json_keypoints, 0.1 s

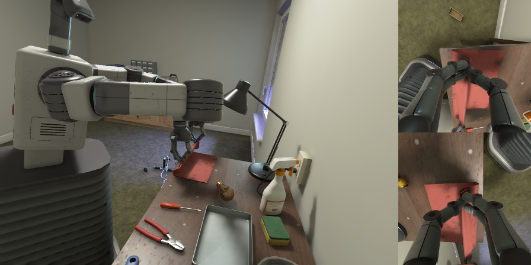R 483 -149 849, 6 -8 -99, -65 75 -10, 0, tips 0 -7 145, 12 4 146, -12 5 147. L 662 7 849, 6 -8 -100, 65 -75 10, 0, tips 0 7 143, 12 -3 146, -12 -5 145. Camera 49 -885 1297, 54 77 -35, 83 -54 9
{"right": {"points": [475.6, -138.9, 968.1, 489.4, -156.2, 849.8, 476.3, -141.2, 847.7], "thumb": [0.0, -7.4, 145.4], "index": [11.5, 4.0, 146.4], "middle": [-11.5, 5.0, 146.6]}, "left": {"points": [655.1, 16.1, 968.2, 668.5, -0.7, 849.7, 655.5, 14.4, 847.7], "thumb": [0.0, 7.2, 143.5], "index": [11.5, -2.9, 145.8], "middle": [-11.5, -4.8, 144.8]}}

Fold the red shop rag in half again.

{"right": {"points": [490.3, -156.7, 949.9, 508.8, -178.2, 832.9, 495.8, -163.3, 829.8], "thumb": [0.0, 21.5, 127.2], "index": [11.5, -17.6, 133.7], "middle": [-11.5, -17.8, 134.0]}, "left": {"points": [670.1, -1.8, 948.8, 688.2, -22.9, 831.7, 675.2, -8.0, 828.7], "thumb": [0.0, -17.2, 128.4], "index": [11.5, 17.2, 133.7], "middle": [-11.5, 13.8, 134.5]}}
